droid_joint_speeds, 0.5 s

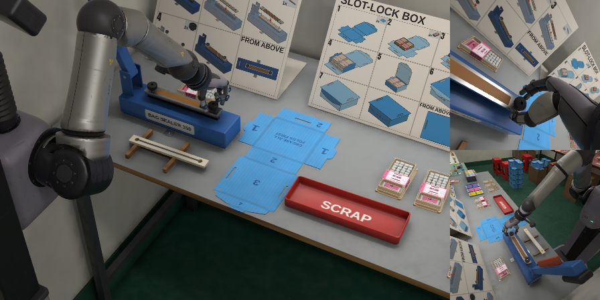R joints 148 -9 -6 110 -12 -2 31, 542 -169 98, 0 0 -100, 96 -26 0, 35, tips 12 15 104, 20 63 105, 5 63 105, -8 34 55. Torso joints 693. Camera -685 -938 1239, 64 38 -67, 49 -87 -3

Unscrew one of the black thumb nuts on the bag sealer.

[-0.01, 0.00, 0.00, 0.00, 0.00, 0.01, 0.00, 0.75, 0.000, 0.019, 0.000, 0.000, -0.018, 0.000, 0.001, -0.021, 0.000, 0.000, 0.000, 0.000, 0.000]
